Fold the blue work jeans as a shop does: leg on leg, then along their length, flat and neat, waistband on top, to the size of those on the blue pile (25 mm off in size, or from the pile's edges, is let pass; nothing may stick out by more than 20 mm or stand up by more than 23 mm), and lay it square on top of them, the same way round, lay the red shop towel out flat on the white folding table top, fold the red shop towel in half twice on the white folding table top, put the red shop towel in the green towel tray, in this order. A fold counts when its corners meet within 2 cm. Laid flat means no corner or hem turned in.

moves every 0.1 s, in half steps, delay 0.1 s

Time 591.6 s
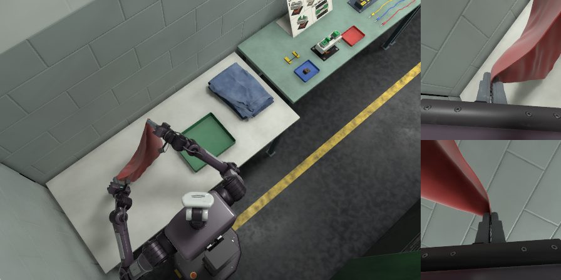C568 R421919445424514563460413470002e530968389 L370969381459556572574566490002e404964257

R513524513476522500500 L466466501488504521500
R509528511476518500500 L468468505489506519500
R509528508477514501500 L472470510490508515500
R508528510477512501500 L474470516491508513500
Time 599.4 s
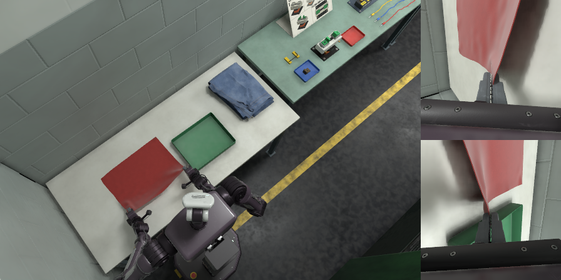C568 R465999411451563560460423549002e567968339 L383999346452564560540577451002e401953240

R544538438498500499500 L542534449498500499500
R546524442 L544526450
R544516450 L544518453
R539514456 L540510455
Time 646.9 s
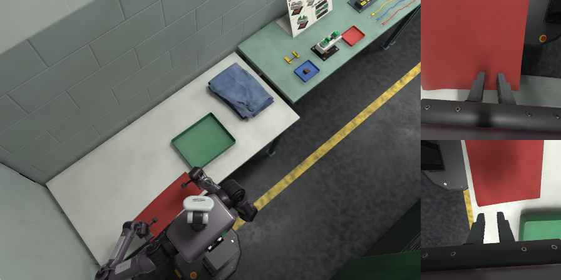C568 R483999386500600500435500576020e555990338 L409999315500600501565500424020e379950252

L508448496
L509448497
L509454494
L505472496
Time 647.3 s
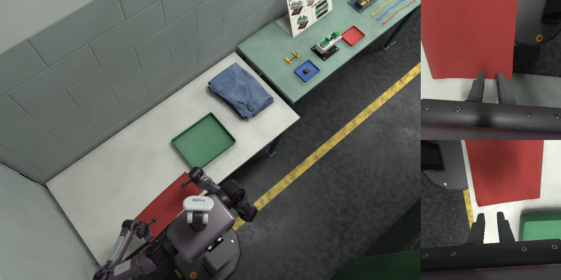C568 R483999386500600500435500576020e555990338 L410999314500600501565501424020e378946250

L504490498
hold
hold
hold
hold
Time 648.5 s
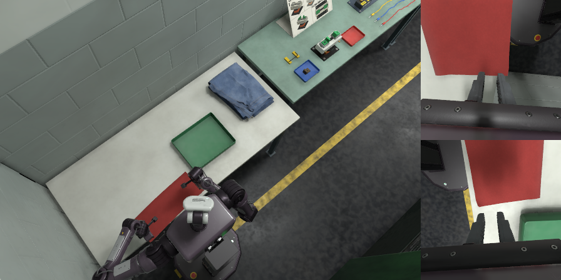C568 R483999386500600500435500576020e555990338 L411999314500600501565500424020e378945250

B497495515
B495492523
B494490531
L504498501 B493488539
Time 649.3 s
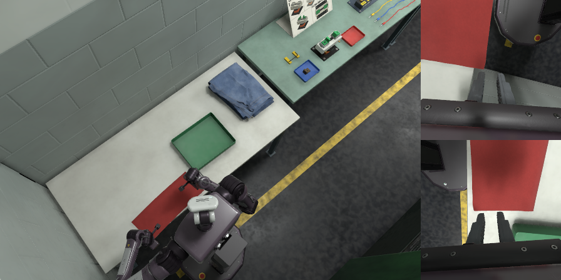C568 R477999384501600500423500563020e557990350 L419999300500600501577500437020e398945232

B488478567
B488477571
B487475575
B487474578
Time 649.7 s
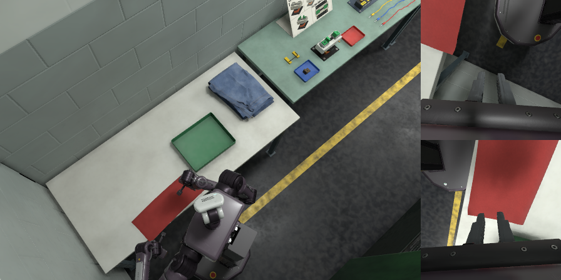C568 R470999380500600500410500543020e556990368 L433999285500600501590500457020e433945212

B487474580
B487474580
B486474580
B486474580
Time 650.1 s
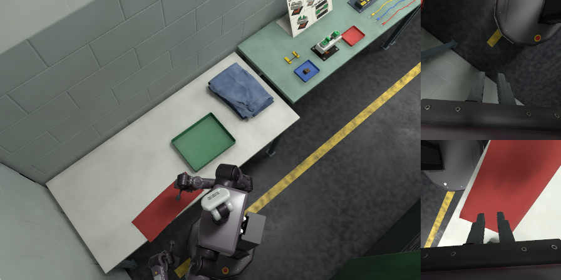C568 R465999375500600500403500523020e552990380 L449999274500600501597500477020e461945204

B487474579
B487475576
B487476573
B488477570
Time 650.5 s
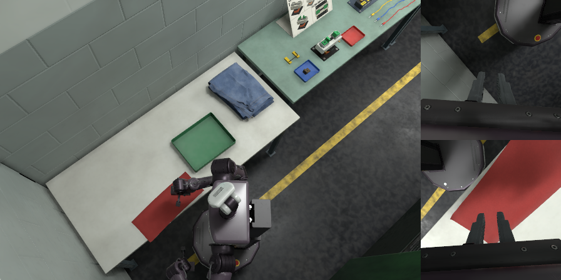C568 R460999368500600500400500498020e543990394 L470999267500600501600500502020e498945201

B489479565
B490481559
B491482554
B491484548
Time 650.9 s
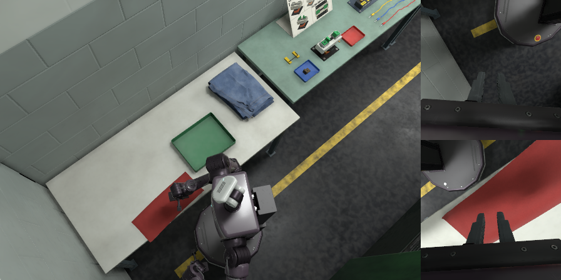C568 R457999361500600500403500476020e532990406 L490999265499600500597500524020e535945208

B492487541
B494489534
B495491527
B496494519
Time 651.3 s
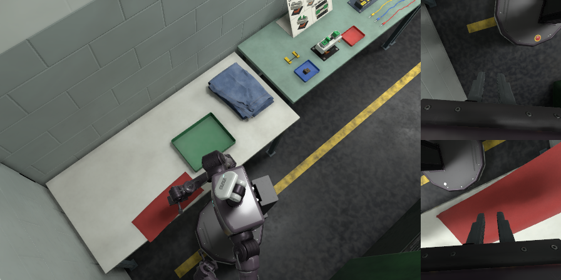C568 R457999358500600500406500465020e527990409 L500999265499600500594500535020e548945213

B498497511
hold
hold
hold
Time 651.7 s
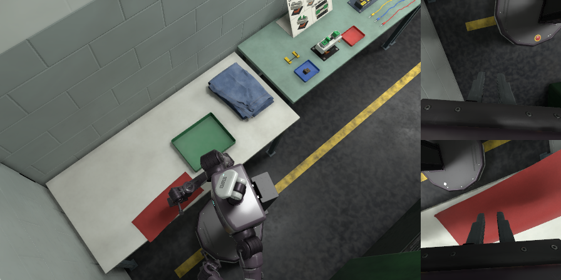C568 R456999357500600500408500461020e524990410 L503999266499600500592500538020e553945215

hold
hold
R487504498500498500500 L484504513511490498504
R470508491500494500504 L467508524519480496500
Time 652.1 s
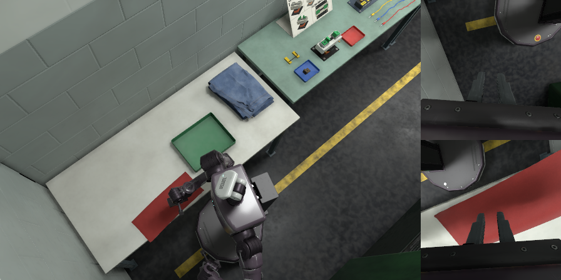C568 R456999356500600500408500462020e525990411 L503999265499600500592500538020e553945215

R462510489500494500500 L459508521522476496500
R462508489500494500500 L458506520525476495500
R465506491499494502500 L462506520525476495500
R470506491499494502500 L463506523524476497500
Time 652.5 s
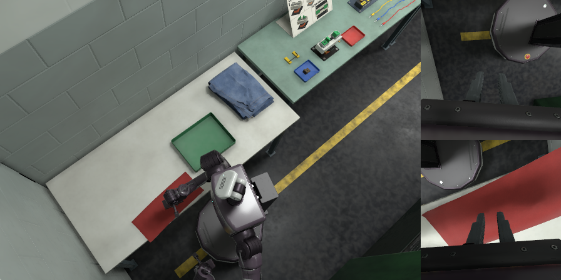C568 R449999354501600501409501458024e519992405 L494999270502598517585489552024e550947216

R468506490500494500500 L463506523524476497500
R465508491500494500500 L460506519523474494500
R463508490499494502500 L460508519523476494505
R465508488499492502500 L462508520524476497503
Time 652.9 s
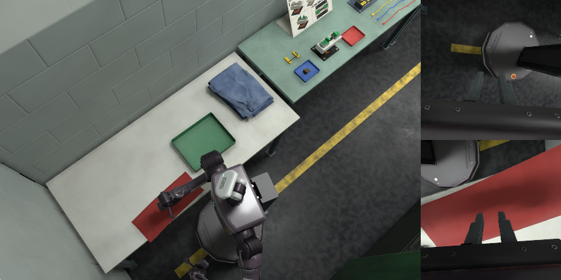C568 R441999351501600501412501453024e513994399 L486999274500593536572475564024e548950217

R468508490500494500500 L464506521524476497500
R470508491500494500500 L464506521524476497504
R468510490499494502500 L458508522524476497500
R467508492499494502500 L457510521523476494500
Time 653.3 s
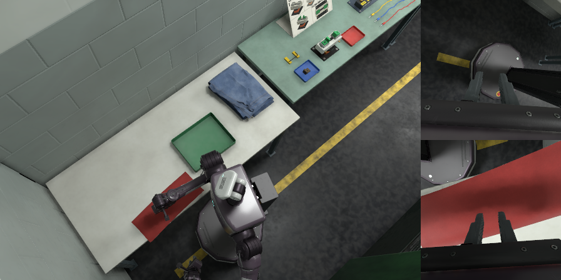C568 R433999348500600501414501449024e508995394 L477999278495585552559460571027e546954219

R466506494500494500500 L457508521523476494500
R464508493500494500504 L457506521524476497500
R465508491499494502500 L459506521524476497506
R467508492499494502500 L460506519522476496504
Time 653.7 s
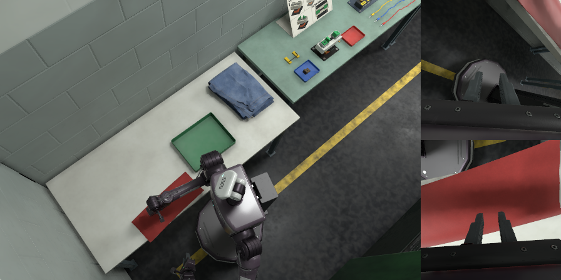C568 R425999346500600501417501445024e502995390 L467999283487575565544445571028e543960222

R467508492500494500500 L460506519522476496500
R465510491500494500506 L460506519524476497500
R465510491499494502500 L459504518524476497500
R465508491499494502497 L459504518522476496500
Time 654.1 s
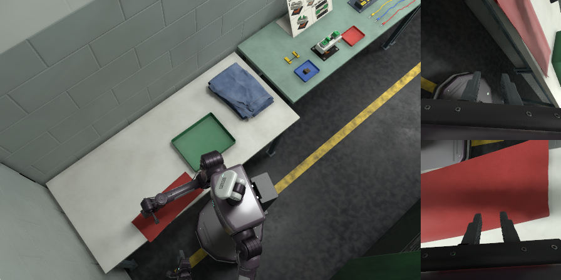C568 R417999344500600500419501441030e495994385 L457999287476562575529431566034e541966226

R466508489500494500500 L458504520523476494500
R466508489500494500500 L458504520525474495503
R466506489499492502500 L458502520524474497500
R465506491499494502503 L459504518522476496505
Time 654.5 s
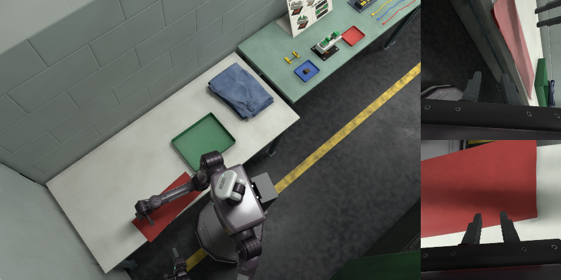C568 R409999341500600500422501437030e489993382 L447999290464549579514418556032e539972232

R465506491500494500500 L458504515522476496500
R465506491500494500500 L458506515524476497500
R465508491499494502496 L458506515524476497500
R465508491499494502496 L458508515523476494500
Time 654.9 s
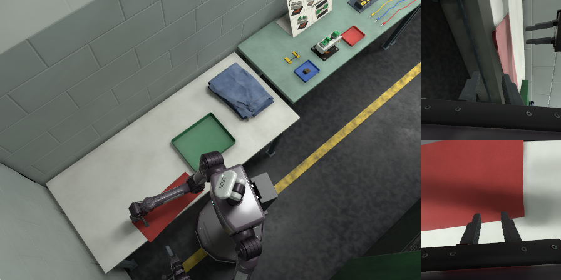C568 R401999338500600500426501433033e482991378 L438999294451535579502409542037e537978239

R468508490499494502500 L458506515523476494500
R468508490500494500507 L458504515522474496503
R468508490500494500500 L459504514522474496500
R470506491499494502500 L463506511522478496500
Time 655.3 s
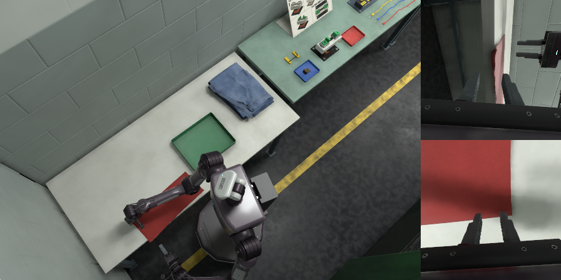C568 R393999336500600500429500430030e475987375 L428999297437524574492403524037e534984248

R482502495 L478504507514486497500
hold
R502498501
R503498502 L503496499499500502500
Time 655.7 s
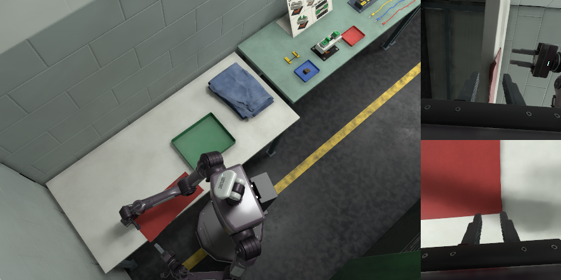C568 R388999334500600500431500428030e471985374 L422999298430517569487401512040e532987254

hold
hold
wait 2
L504498501
R503496499
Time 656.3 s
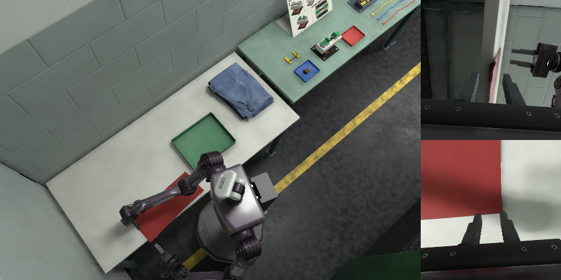C568 R388999335500600500431500428030e471985374 L422999298430517569488401512040e533987254

L503498499
hold
hold
hold
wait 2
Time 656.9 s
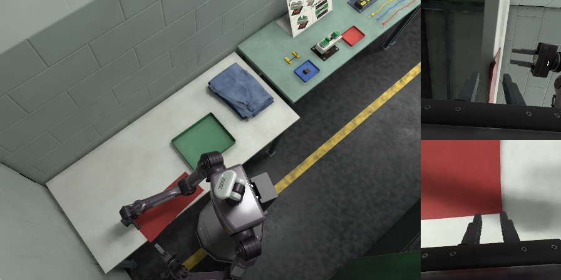C568 R389999334500600500431500428030e471985374 L423999298430517569488401512040e533987254

hold
Re484490499
hold
Re477486499
Re471484500
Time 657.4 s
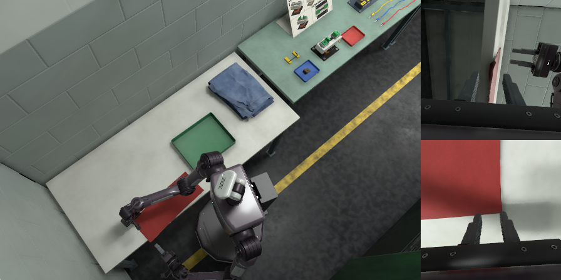C568 R389999334500600500431500428030e470984374 L423999298430517569488401512040e533987254

Re471484500
Re470482501
R502498501e467478502
Re465476505
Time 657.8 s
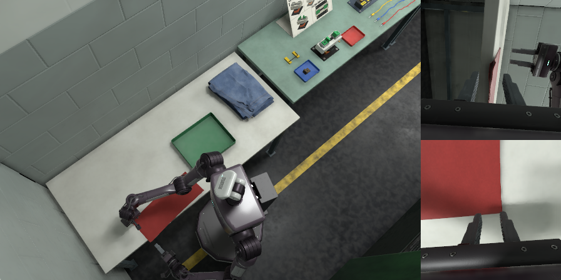C568 R388999334499600500431499428030e463981374 L423999298430517569488401512040e533987254

R502498501e464474507
Re462470510
Re459468514
Re458466515
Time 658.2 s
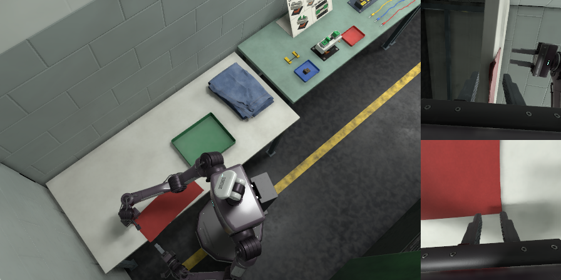C568 R388999334499600500431499428030e456975377 L423999298430517569488401512040e533987254

Re460466516
Re463466519
Re466466518
Re468464515
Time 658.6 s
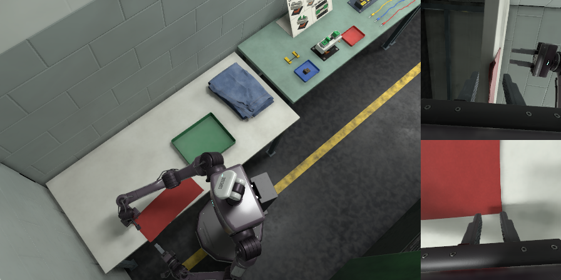C568 R388999334499600500431499428030e450970380 L423999298430517569488401512040e533987254

Re471464514
Re473466511
Re476466508
hold
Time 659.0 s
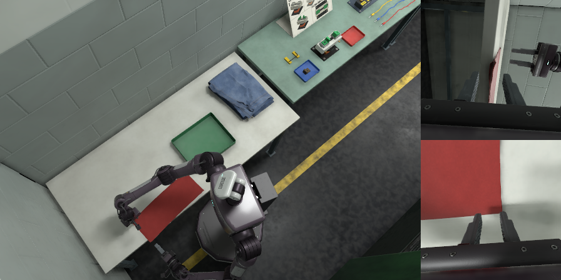C568 R388999334500600500431500428030e444964384 L423999298430517569488401512040e533987254

hold
hold
R503508499 L489502512
R503518499 L476508525
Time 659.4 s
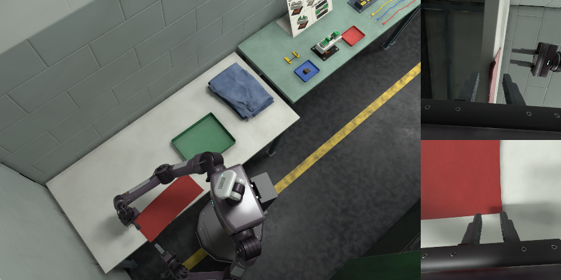C568 R388999334500600500431500428030e443961385 L422999298430517569488401512040e533986254

R501520498 L471508529
R499518497 L474504528
R501516498 L480500525
R506514499 L484496520
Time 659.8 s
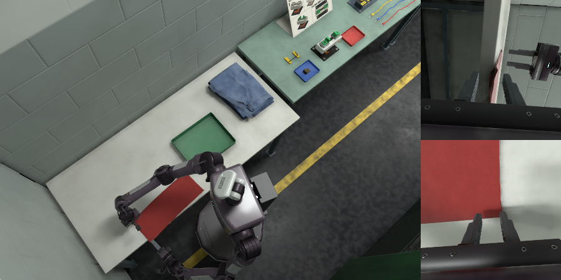C568 R388999334500600500431500428030e443962384 L416999304430517569488401512040e525986259

R506512499 L483496518
R504510501 L483494518
L490496510
R502500501 L499498504
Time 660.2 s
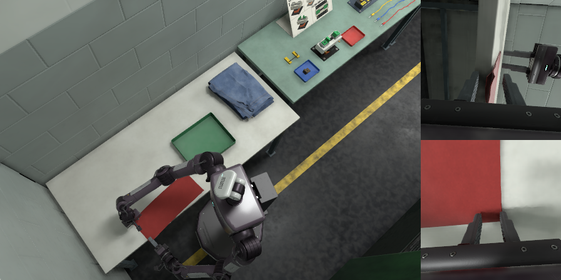C568 R388999334500600500431500428030e444963383 L412999308430517569488401512040e521986262

hold
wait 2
R504498501
L503498499
hold
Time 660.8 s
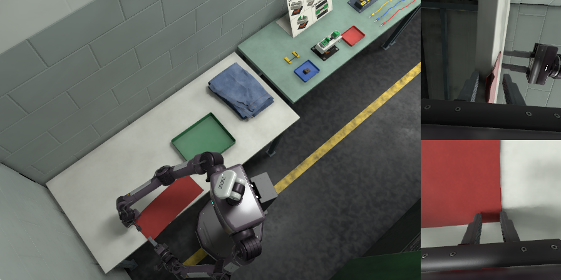C568 R388999334500600500431500428030e444963383 L412999308430517569488401512040e520986262

hold
Re490488493 L503498499
Re483476493
Re483472493
Re484472492
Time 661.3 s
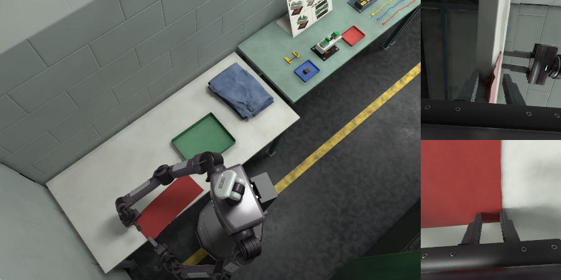C568 R388999333500600500431500428030e442961384 L412999308430517569488401512040e520986262

Re484472492
Re485472490
Re486472488
Re486472488 Le496498495
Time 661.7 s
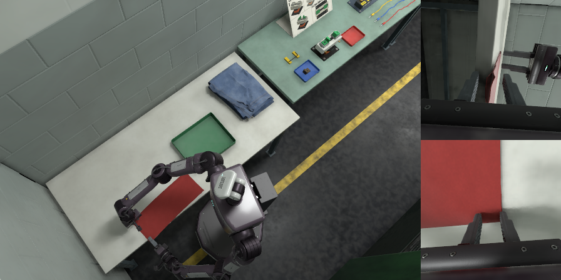C568 R388999334500600500431500428030e439955384 L412999308430517569488401512040e520986262

Re487472487
Re488472485
Re488474485
Re490474486
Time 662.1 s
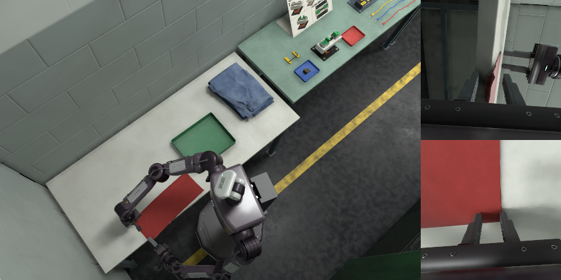C568 R388999334500600500431500428030e436949383 L412999308430517569488401512040e520985261

Re491474484
Re492474483
Re493474481
Re495474479
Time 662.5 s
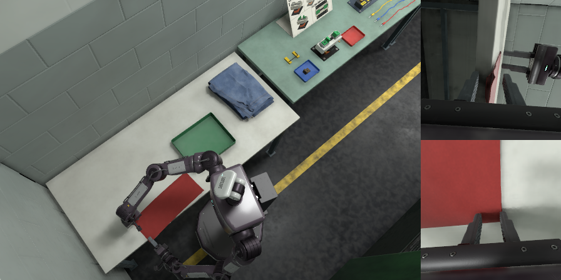C568 R388999334500600500431500428030e434943382 L412999308430517569488401512040e521986261

Re495474479
Re496474478
Re497478479
hold
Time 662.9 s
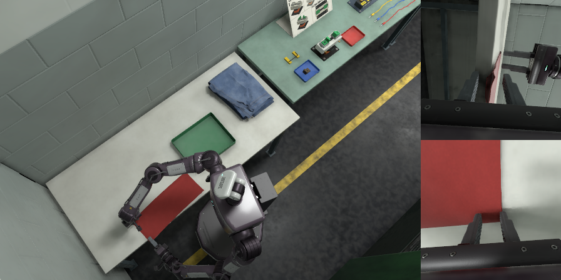C568 R388999333500600500431500428030e432936380 L412999308430517569488401512040e520986261

hold
hold
R503504502 L501488498
R504510501 L498478496500500500492
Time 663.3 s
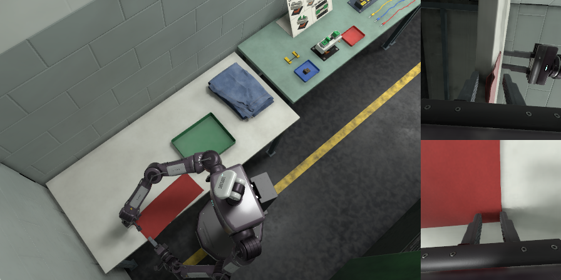C568 R388999334500600500431500428030e432934379 L412999308430517569488401512040e520985261

R503510499 L499476497
R502508501 L504480498500500500484
R502506501 L504484498
R502504501500500500495 L503484499500500500491
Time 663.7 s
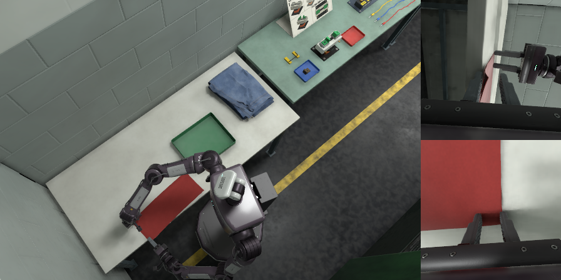C568 R388999333500600500431500428030e433936378 L411999307430517569488402512024e523986259

R505504503 L499490502
R505504506500500500490 L497496505500500500496
R505504506500500500490 L496500507
R508504506500500500496 L496502507500500500494
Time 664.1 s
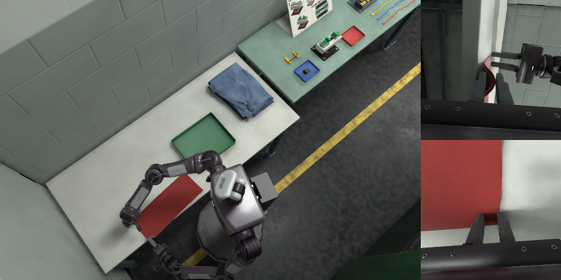C568 R388999334500600499431499428020e433936378 L411999308430517569488402512016e524986259

R508504506 L499502504
R507504507501500498492 L503504499500500500497
R509504508 L504506498
R510504507500500500490 L504504501500500500495
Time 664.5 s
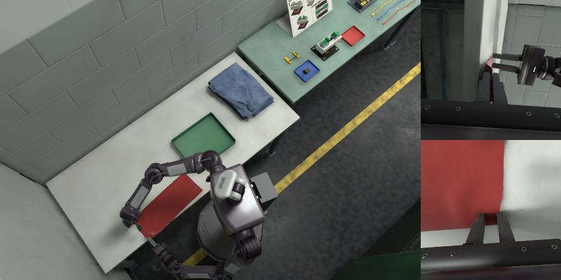C568 R389999334500600499431500428020e432936379 L410999308430517569488402512003e522986260

R510504507
R509504508500500500497 L504502501
hold
R508502506503500499495 L502500501
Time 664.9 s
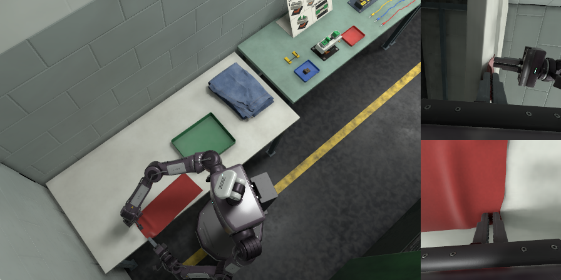C568 R390999335499600499431499428006e432935381 L411999308430517569488402512003e522986260

R508502506
R507504504
hold
hold
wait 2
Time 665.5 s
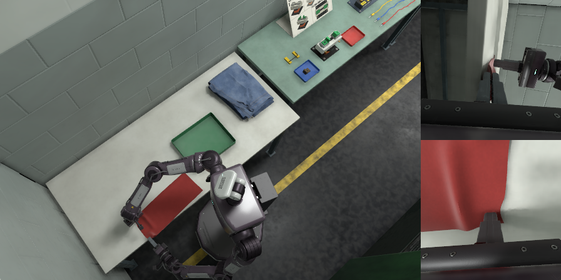C568 R390999336500600500431499428000e432935381 L411999308430517569487402512003e522986260

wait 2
R505496506 L503490502496502507500
R507486507 L505480506489502512500
R507480504 L505478506487502513500
R507476504 L507478504487504513500
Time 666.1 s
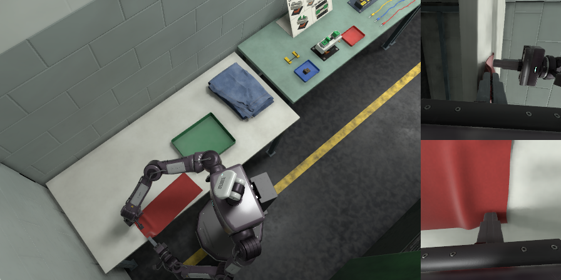C568 R391999336500600500431500428000e431933383 L411999309430517569494402519003e525986259

R507476504 L507480504488504514500
R505478503 L505482503489502512500
R502486501 L503488502493502507500
R503494499
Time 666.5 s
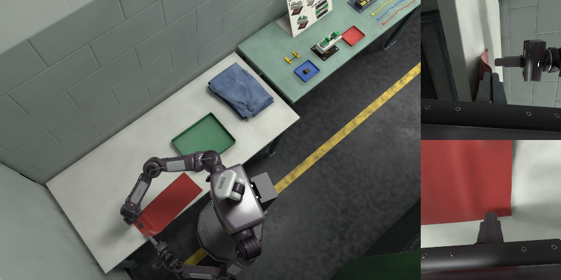C568 R391999337500600500431500428000e431931386 L412999310430517569502404527003e527986257

hold
hold
L502498501
R503498502500498500540
R503500499500494500540
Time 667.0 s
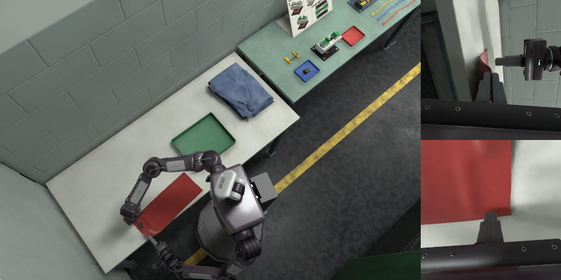C568 R391999337500600500431500428000e431931386 L412999310430517569503404526003e527986257

R501502498500490500540
R501506498500492500540
R503510499500498500540
R503514502500500500540
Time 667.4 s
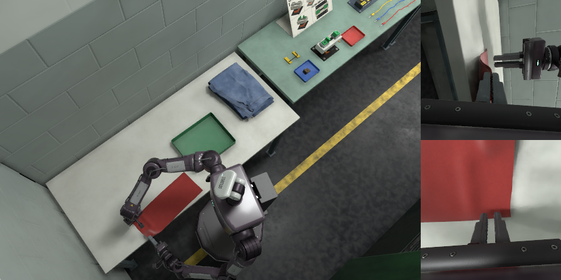C568 R391999336500600500435500424018e431931385 L412999310430517569503404526003e527986257

R502514504499500502533
R501514503
R502514501500500500500
R503512499
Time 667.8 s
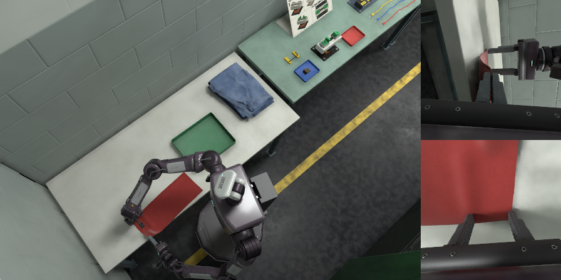C568 R391999337500600500435500424058e432934383 L412999310430517569503404526003e527986257

R503508499
R503504502
R503504502500500500494 L503498499499500502500
R505504503 L503498502498500503500
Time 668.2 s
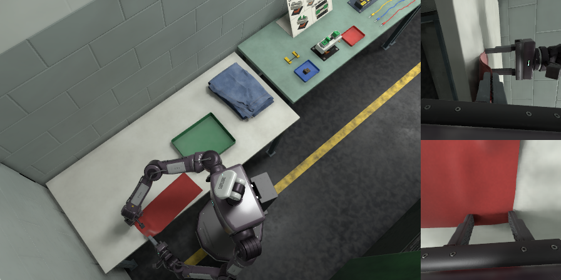C568 R391999337500600500435499424058e432935383 L412999310430517569503404527003e527986257

R507502504500500500490 L503498502495500504500
R508502506 L502498504495500504500
R507504507500500500495 L504498505497502505500
R507502507e499498494 L504496505497502505500
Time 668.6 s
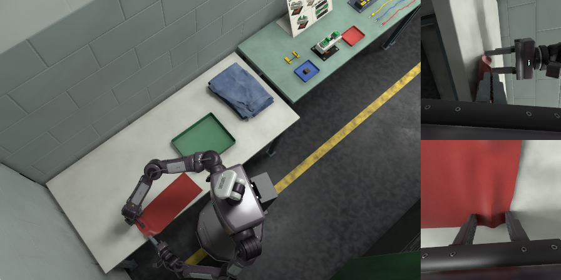C568 R391999337500600499435499424043e432935384 L412999310430517569505405529003e527986257

R506502509501500498495 L505496503495500504500
R507504507 L505498503495500504500
R507504507502500501496 L504496505497502505500
R509504508 L505496506497502505500
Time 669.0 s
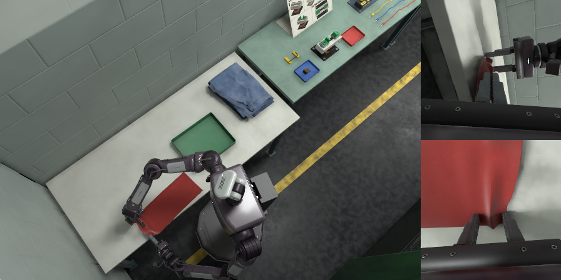C568 R392999338500600499435499424035e431933384 L413999311430517569509406532003e528986256

R507504507501500498495 L505496506495502504500
R508504506 L505496506495502504500
R508504506500500500496 L504496505495500504500
R509504508 L505496503495500504500
